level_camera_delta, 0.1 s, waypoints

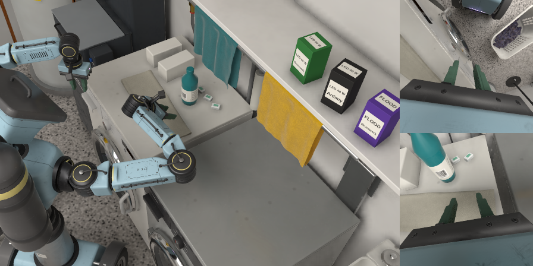R -78 1332 1210, 58 66 47, 62 2 -79, 45. L -431 1256 1265, 0 100 0, -98 0 21, 35. Camera 1422, 3 77 64, 100 -3 0

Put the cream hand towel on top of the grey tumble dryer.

R480522447491512510477 L500500500500500500488
